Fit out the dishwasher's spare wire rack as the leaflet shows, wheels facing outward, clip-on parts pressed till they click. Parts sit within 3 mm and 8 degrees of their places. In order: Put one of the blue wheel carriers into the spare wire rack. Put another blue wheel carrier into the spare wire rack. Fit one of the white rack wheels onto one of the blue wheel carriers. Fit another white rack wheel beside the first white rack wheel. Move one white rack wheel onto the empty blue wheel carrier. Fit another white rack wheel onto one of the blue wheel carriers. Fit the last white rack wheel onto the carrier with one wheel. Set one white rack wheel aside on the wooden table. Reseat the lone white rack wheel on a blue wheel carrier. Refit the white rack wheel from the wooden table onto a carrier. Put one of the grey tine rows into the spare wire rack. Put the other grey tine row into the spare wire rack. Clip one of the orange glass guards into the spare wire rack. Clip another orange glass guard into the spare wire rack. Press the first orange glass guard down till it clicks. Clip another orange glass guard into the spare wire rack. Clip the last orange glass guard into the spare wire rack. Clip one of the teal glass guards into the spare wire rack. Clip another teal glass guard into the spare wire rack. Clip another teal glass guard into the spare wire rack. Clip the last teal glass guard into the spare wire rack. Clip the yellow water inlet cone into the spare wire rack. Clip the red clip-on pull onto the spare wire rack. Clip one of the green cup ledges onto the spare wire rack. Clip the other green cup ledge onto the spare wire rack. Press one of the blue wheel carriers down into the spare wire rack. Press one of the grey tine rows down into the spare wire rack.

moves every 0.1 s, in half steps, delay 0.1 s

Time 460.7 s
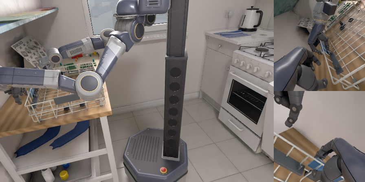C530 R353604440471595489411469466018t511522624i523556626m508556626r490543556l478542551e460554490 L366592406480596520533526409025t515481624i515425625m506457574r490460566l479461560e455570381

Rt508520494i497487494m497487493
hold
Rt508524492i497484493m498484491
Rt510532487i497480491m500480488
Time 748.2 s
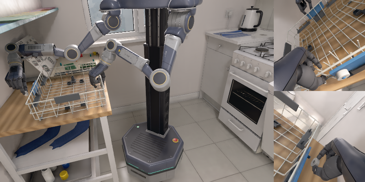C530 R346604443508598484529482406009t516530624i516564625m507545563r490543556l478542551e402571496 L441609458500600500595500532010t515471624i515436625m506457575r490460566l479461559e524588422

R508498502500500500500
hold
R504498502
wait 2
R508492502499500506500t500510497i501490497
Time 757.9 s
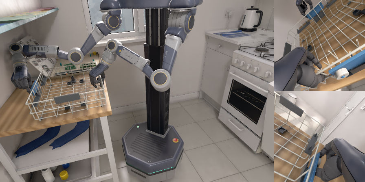C530 R353605444514598486528483406012t514528624i516566625m506545562r490543556l478542551e405576496 L441609458499600500595501532003t516464624i515436625m506457575r490460566l479461559e524589422

Lt500501500
Rt498511497 Lt500502500
Lt500502500
Lt500502500
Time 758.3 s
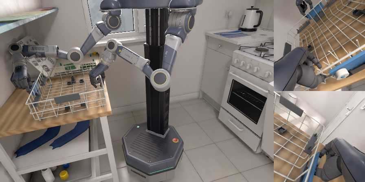C530 R352605444514598486528483406012t515528624i516565625m506545562r490543556l478542551e405575496 L441609458500600500595500532005t516466624i515436625m506457575r490460566l479461559e524589422

hold
Lt500501501
Lt500501501
R502498501
R505498503t498508498i501491498 Lt500501500
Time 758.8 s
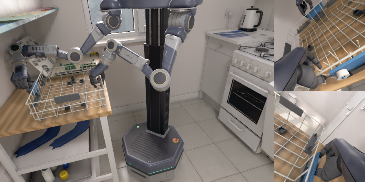C530 R352605444514598486528483406012t514528624i516566625m506545562r490543556l478542551e405575496 L441609458500600500595500532008t515470625i515436625m506457575r490460566l479461559e524589422

R505498503t499503499i500497499 Lt499501500
Rt501499500i500501500
Rt501498500i500502500
Rt501497500i500503500
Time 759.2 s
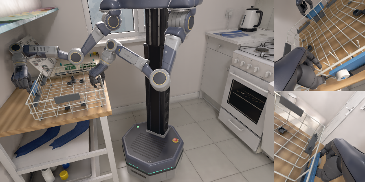C530 R353605444514598486528483406014t514527624i516567625m506545562r490543556l478542551e406576496 L441609458500600500595500532009t515470625i515436625m506457575r490460566l479461559e524589422

R504498500 Lt500501500
Rm500500501r500500501
Rt501498500i500501500m500499505r500498504l500500503
Rt501494500i500505500m500499506r500499503l501498505
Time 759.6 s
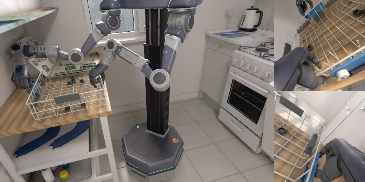C530 R353605444513598486528483406017t514525624i516570625m506545563r490543557l478542551e406577496 L441609458500600500595500532010t515471625i515436625m506457575r490460566l479461559e524589422

Rt501494501m500500506r500497504l501498506
Rm500500506r500499505 Lt500499500
Rm500499505l500500502
R502496501m500499504r500501503l500500502
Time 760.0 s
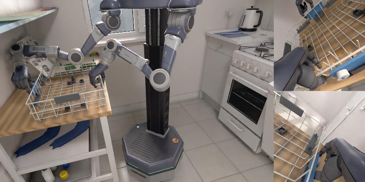C530 R353605444514598486528483406025t515519624i516574625m506544571r490540563l479540558e406577496 L441609458500600500595500532010t515472625i515436625m506457575r490460566l479461559e524589422

R498486499r500500502
R496474500r500500502l500499501
R496464500
R499460502 Lt500499499
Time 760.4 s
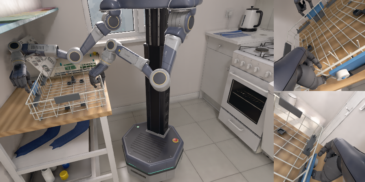C530 R352601444514598486528483406025t515518625i516575625m506543574r490540566l479539559e405575495 L441609458500600500595500532010t515471625i515436625m506457575r490460566l479461559e524589422

R502472501 Lt500498499
hold
Lt500499500
Lt500501500
hold
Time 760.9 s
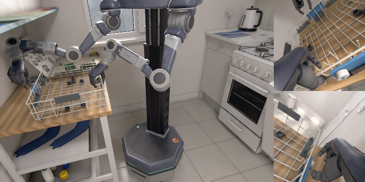C530 R352597444514598486528483406025t515518625i516575625m506543574r490540566l479539559e403573495 L441609458500600500595500532009t515471624i515436625m506457575r490460566l479461559e524589422

hold
R504492511503500504500t500506500i500496500
R506486520506500505500t500510500i500492500
R507486523509500504500t500511500i500489500
R505490522509498504500t500503499i500497499
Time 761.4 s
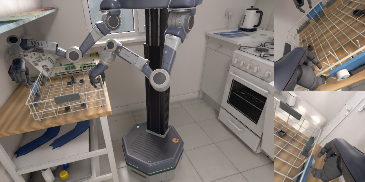C530 R352595447511599489528486405016t515525625i516569625m506543574r490540566l479539559e404574496 L441609458500600500595500532010t515471624i515436625m506457575r490460566l479461559e524589422

R504494524508498506500t500507498i500493498m500500498r500500498l500500499
R504498524506500505500t500504500i500497500m500500501r500500501l500500501
R503504521507500503500t500502501i500499501m500500501r500500501
R505504518505498503500t500501501i500500501m500500501r500500501
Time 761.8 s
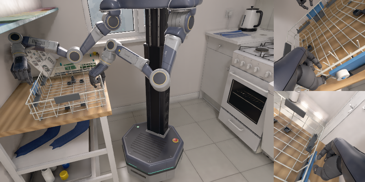C530 R352595452508600495529493405006t515532624i516563625m506543574r490540566l478539559e404575497 L441609458500600500595500532010t515471624i515436625m506457575r490460566l479461559e524589422

R505504513505498503500t500504500i500497500
R504502511t500505500i500496500
Rt500505500i500496500
Ri500496500
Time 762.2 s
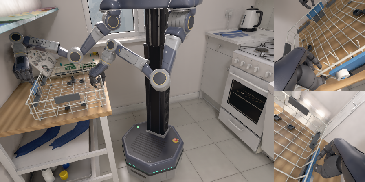C530 R352596455506600498530496405001t515536624i516560625m506543574r490540566l478539560e404576498 L441609458500600500595500532010t515471624i515436625m506457575r490460566l479461559e524589422

Ri500496500
Rt500504499i500497499m500500499r500500499l501500499
Rt499500500i500498500m499500500r500500499
Rt500504499i500497499m500500499
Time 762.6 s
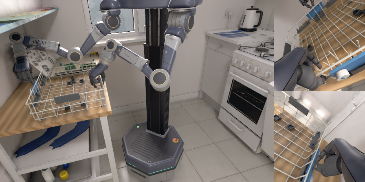C530 R352596455507600498530496405000t515539624i516556625m506543574r490540566l479539560e404576498 L441609458500600500595500532010t515471624i515436625m506457575r490460566l479461559e524589422

R504500502t500507498i501493498m500500498r500500498l500500498
R504502502t500499500i500501500m500500501r500500501l500500501
R502506501i500502501m500500501r500500501l500500501
R502508501
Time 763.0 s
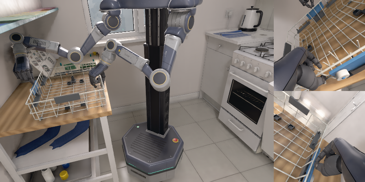C530 R352597455506600498530496405000t515540624i516555625m506543574r490540565l479539559e404576498 L441609458500600500595500532010t515471624i515436625m506457575r490460566l479461559e524589422

R504508502
R504510500t500498501
R503512499t500497501
R503514499i499500500
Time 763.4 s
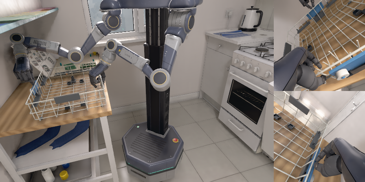C530 R352597455506600498530496405000t515540624i516556625m506543574r490540566l479539560e404576499 L441609458500600500595500532010t515471624i515436625m506457575r490460566l479461559e524588422

Rt499496501
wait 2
R504518500t499495502
R504522500
R504526500
R504528500t498494501
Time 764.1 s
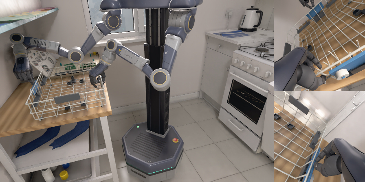C530 R352597455506600498530496405000t516540624i516556625m506543574r490540566l479539560e404576499 L441609458500600500595500532010t515471624i515436625m506457575r490460566l479461559e524588422

R504530500501500498500
hold
Rt498493502i500501500
R504530502
Rt498495501i500500501
Rt500502499i501495498m500500499r500500499l500500499
Rt500508497i502490496m500500497r500500497l500500497
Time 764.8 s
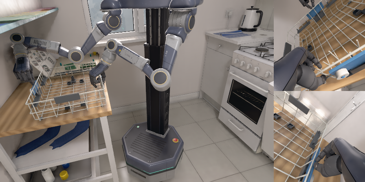C530 R352597455505600498530496405000t516539624i516555625m506543574r490540566l479539560e404576499 L441609458500600500595500532010t515471624i515436625m506457575r490460566l479461559e524588422

R504524502t500510497
R505518498t500509497i501492497m500500497r500500497l501500497
R505512498t500509498m500500497r500500497l501501498
R505508498m500500497l501501498
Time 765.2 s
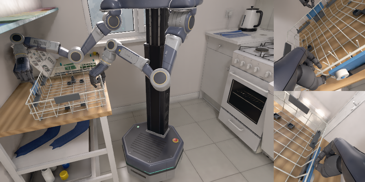C530 R352597455506600498530497405000t516541623i517552624m506543571r490540563l479539557e404576499 L441609458500600500595500532010t515471624i515436625m506457575r490460566l479461559e524589422

R504506497m500500497r500500497l500500498
R502506496t499496501i499504501m500500502r500500502l500500502
R501506498l500499503
R501506498t498495502
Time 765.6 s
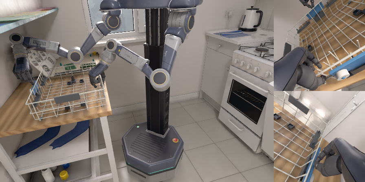C530 R352597455506600498530497405000t516541623i517553624m506544568r490540560l479540555e404576498 L441609458500600500595500532010t515471624i515436625m506457575r490460566l479461559e524589422

Rt498495502i500502501m500500502r500500502l500500502
R502506501m500500502r500500502l500500502
Rt497494501m500500502r500500502
Rm500500502r500500502
Rl500500501
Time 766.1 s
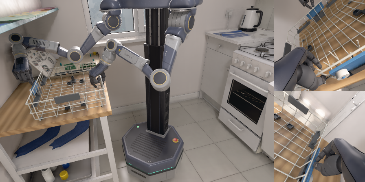C530 R351597454506600498530496405000t516539624i516556626m506543573r490540565l479539559e404575498 L441609458500600500595500532010t515471624i515436625m506457575r490460566l479461559e524588422

R505506503t496494501m500500501
R509506504i499500500 L502496501t500501500i499499500
R507498503t497494502 L503482499
R505490503 L504462500t500503500i500496500e484482488
R504476502 L504438502e469470485
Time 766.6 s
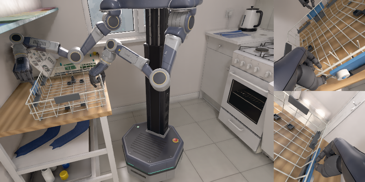C530 R352597455506600498530496405000t514537624i516556626m506543574r490540566l479539560e404576498 L441607458500600500595500532011t515472624i515436625m506457575r490460566l479461559e523588422

R505466498t501502500 L504422500t500503500i500496500e462464486
R514476489499498502500t502504499 L513426486499498502500e477470484
R526490479499496502500t502504499 L526442468499494502500e498480481
R533498474499494502500 L543466452500490500500t500499500e526498479
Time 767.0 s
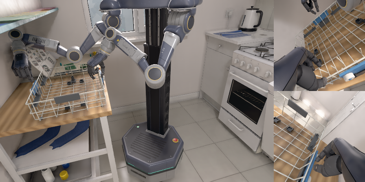C530 R353592454506600498530496405000t513535625i516556626m506543574r490540566l479539560e404575497 L442593457499600500595501533018t515477624i515431625m506457575r490460566l479461559e517582419

R533498474499492502500 L555482437499488502500e546510478
R530498475498494504500 L556488434499488502500e557514479
R530498475498494504500 L555490436497488501500
R529498476499494502500 L556488438497488501500
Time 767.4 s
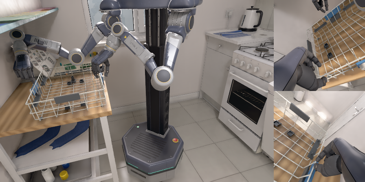C530 R359592448504600498535496406000t515537625i516556626m506543574r490540566l479539560e407578495 L452588444498600499591502540017t515476624i515431625m506457575r490460566l479461559e526583414

R529498476499494502500 L558488439499488502500
R530498475499494502500 L557488437499486502500
R533496474499494502500 L556488434497486501500
R531496473499494502500 L558490439497486501500e557508496
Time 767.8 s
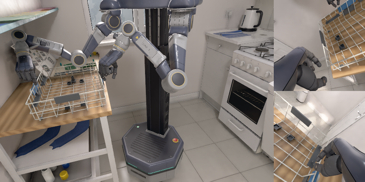C530 R365592442503600497539496408000t515537625i516556626m506543574r490540566l479539560e410579492 L464585430497600498587504549017t515476624i515431625m506457575r490460566l479461559e539586412

R529498472497494501500 L562492445499486502500e561510503
R529498472497494501500 L567496448499484502500e562516514
R530498475498494504500 L571498450497484501500e562520523
R532498475498494504500 L571500450497484501500e561520530
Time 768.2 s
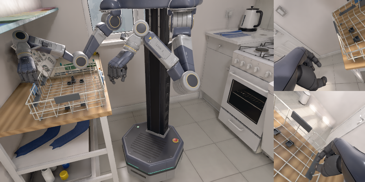C530 R371591436502600496544496410000t515537625i516556626m506543574r490540566l479539560e412581489 L477584417495600497581506558017t515476624i515431625m506457575r490460566l479461559e552589414

R530498475499494502500 L570500452499484502500e558520532
R528498474499494502500 L571500450499484502500e553520537
R528496474499496502500 L572500448496484503500e549518541
R528498474499494502500 L571500450496484503500
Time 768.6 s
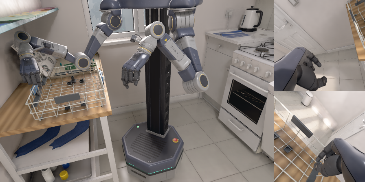C530 R377591430500600495548496412000t515537625i516556626m506543574r490540566l479539560e415582487 L492584406494600495573508568017t515476624i515431625m506457575r490460566l479461559e565594421

R529498476499494502500 L570500452497484501500
R529498476497494501500 L574500453499482502500
R530498475496494503500 L575500459499482502500
R530500475498494504500 L578498467497482501500
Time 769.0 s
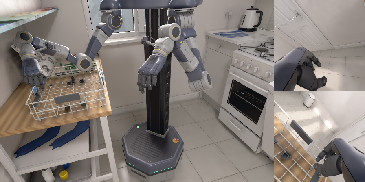C530 R383591424499600495551496414000t515537625i516556626m506543574r490540566l479539560e417583485 L508584395493599493564510576017t515476624i515431625m506457575r490460566l479461559e573598431

R529500476499494502500 L581496475496482503500e519510543
R529500476499494502500 L583496480498482504500e517510544
R529498476499494502500 L584496483499484502500e510508538
R528498474499494502500 L583496484497482501500e509506533
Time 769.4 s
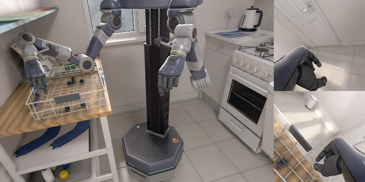C530 R389591418497600494555496417000t515537625i516556626m506543574r490540566l479539560e420583482 L525584388491599490553513584017t515476624i515431625m506457575r490460566l479461559e577600441

R528498474497494501500 L585494485497482501500
R527500475496494503500 L586492484499482502500
R526500477498496504500 L586492482499482502500
R527498475499494502500 L586494482498482504500
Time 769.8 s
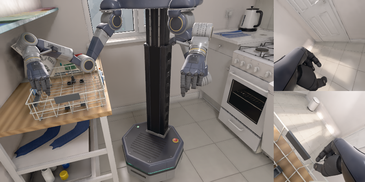C530 R395591412496600492559496420000t515537625i516556626m506543574r490540566l479539560e422583480 L543582384491599488541515590017t515476624i515431625m506457575r490460566l479461559e579601447

R526496477499494502500 L583496484498482504500
R522498482499496502500 L566496487497486501500
R515498487497498501500 L547498489498490499500
R507500495 L524498496
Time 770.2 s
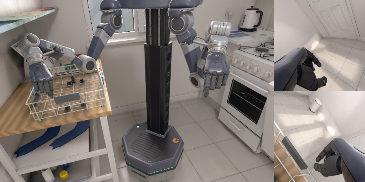C530 R401591407495600492562497422000t515537625i516556626m506543574r490540566l479539560e424583478 L561581380491599486529517594017t515476624i515431625m506457575r490460566l479461559e581601450

R503500499500498500500 L506498501500498500500
hold
hold
hold
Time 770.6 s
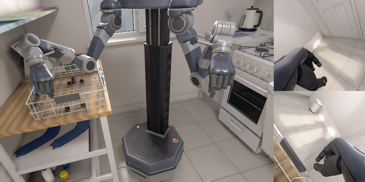C530 R402591406495599491563497422000t515537625i516556626m506543574r490540566l479539560e424583477 L564581379491598485527517595017t515476624i515431625m506457575r490460566l479461559e581601450

hold
R498500504
L498498504
R498500504
hold
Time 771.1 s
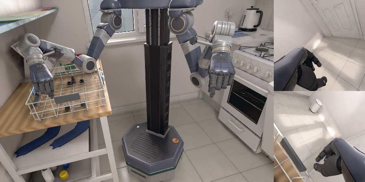C530 R401591406495599491563497423000t515537625i516556626m506543574r490540566l479539560e424583477 L563581379491599485527517595017t515476624i515431625m506457575r490460566l479461559e581601450

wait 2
B500499497
B499497490
B497495478
B494492466
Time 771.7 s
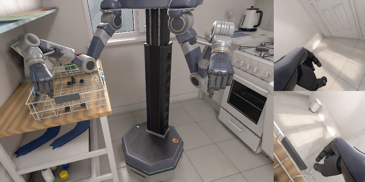C530 R400591408494599492562497422000t515537625i516556626m506543574r490540566l479539560e423583479 L562581379491599486528517594017t515476624i515431625m506457575r490460566l479461559e580601449

B493489456
B492487447
B490485439
B489484432
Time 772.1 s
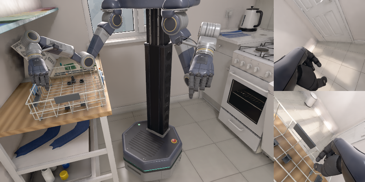C530 R386591428493599492552497414000t515537625i516556626m506543574r490540566l479539560e418583496 L543581379489598487540517590017t515476624i515431625m506457575r490460566l479461559e570601447

B489483427
B488482424
B487481422
B487481422
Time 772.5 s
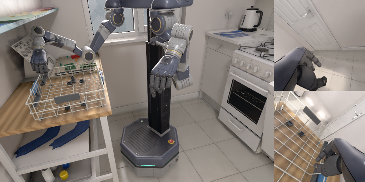C530 R368591467492599494532497405000t515537625i516556626m506543574r490540566l479539560e415583526 L511581385486599489559517579017t515476624i515431625m506457575r490460566l479461559e552601445

L503498504 B488482424
B489483429
B490485434
B491486441
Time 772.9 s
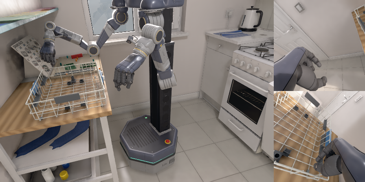C530 R359591512491599496509496400000t515537625i516556626m506543574r490540566l479539560e418583558 L479581399485599493575517564017t515476624i515431625m506457575r490460566l479461559e534601448

B492488449
B493490459
B495493470
B497495481
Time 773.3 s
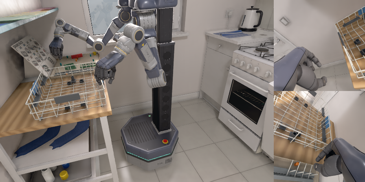C530 R360591543490599497493496400000t515537625i516556626m506543574r490540566l479539560e425583579 L460581413484599495584517551017t515476624i515431625m506457575r490460566l479461559e521601452

hold
hold
hold
hold
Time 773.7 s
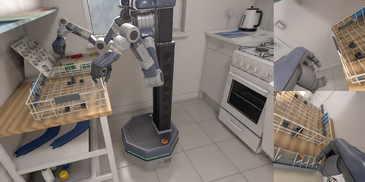C530 R360591549490599497490496401000t515537625i516556626m506543574r490540566l479539560e426583584 L456581416483599496586517548017t515476624i515431625m506457575r490460566l479461559e519601453

hold
hold
hold
hold
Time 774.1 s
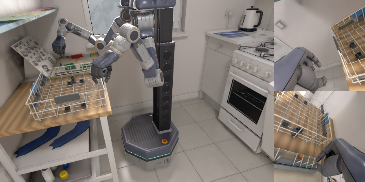C530 R360591549490599498490497401000t515537625i516556626m506543574r490540566l479539560e426583583 L457581416483599496586517548017t515476624i515431625m506457575r490460566l479461559e519601453

hold
Rt500495501i500508502m500500505
Rt500480502i501519503m499504521
Rt501468502i504535502m498527543
Rt501465499i505533499m500552544
Rt500469496i506528496m501551527
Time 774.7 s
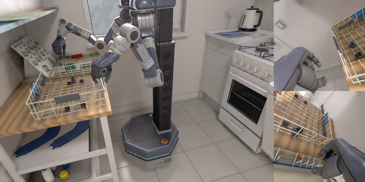C530 R360591549490599498490497401028t515519627i517576629m505548599r490540566l479539560e426583583 L457581416483599496586517548017t515476624i515431625m506457575r490460566l479461559e519601453

Rt500480496i505516496m502535508
Ri503510497m501517499
Rm500508499
R504500502t500505501i500498500m500497499
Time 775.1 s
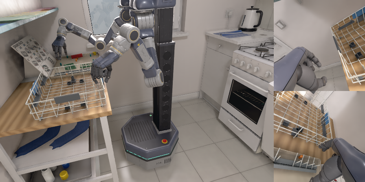C530 R360591549490599498490497401096t515489623i523602625m506602626r490540566l479539560e426583583 L457581416483599496586517548017t515476624i515431625m506457575r490460566l479461559e519601453

R509506504501494498500t500511501i500490500m500488500
R515516510502486496500t500515501m500488500
R524526514503478495500t500513500m500488500
R533534518503472493500t500512500i500493499m500488500
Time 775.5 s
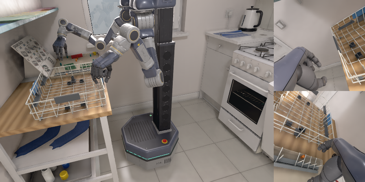C530 R362593549492600498495497400079t515499624i523592626m506595625r490540566l479539560e427583584 L457581416483599496586517548017t515476624i515431625m506457575r490460566l479461559e519601453

R537536520502470492500t500513500i500489500m500488500
R536538517502470492500t500513500i500489500m500488500
R532542516503478493500t500511500i500489500m500488500
R527544513503488495500t500508500i500489500m500495500
